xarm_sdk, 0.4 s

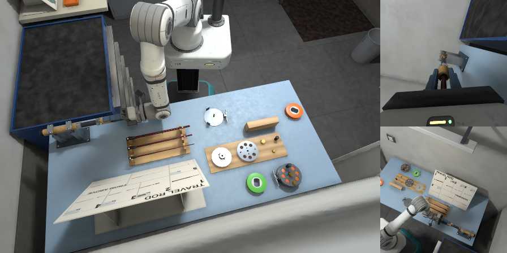R 503 -314 95, 24 -97 0, -30 -8 -95, 25. Base. Camera 870 23 866, -41 0 -91, -1 100 1
arm.set_servo_cartesian([502.5, -313.8, 95.2, -89.9, -18.3, -166.1])
arm.set_gripper_position(191)
base.move(0.0, 0.0, 0.0)

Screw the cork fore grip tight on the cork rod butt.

arm.set_servo_cartesian([502.6, -313.9, 95.7, -89.6, 28.9, -165.6])
arm.set_gripper_position(106)
base.move(0.1, 0.0, 0.0)
